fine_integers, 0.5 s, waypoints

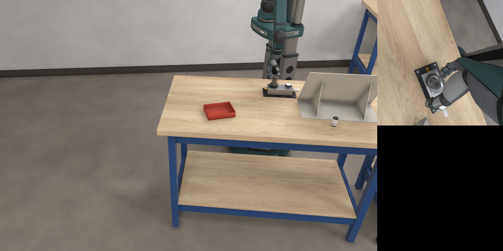R 270 476 981, 1 60 -80, -1 -80 -60, 75, tips 15 2 124, 21 92 125, 4 93 125. Base. Camera 1419 2080 1960, -28 -77 -58, -94 35 -1
26956,47633,98060,-24990,201,-49,7530,1508,216,12422,2108,9243,12534,417,9250,12525,0,0,0

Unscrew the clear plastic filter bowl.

26964,47650,95509,-24881,2558,-845,7632,1518,118,12410,2102,9270,12525,419,9201,12527,24,0,0
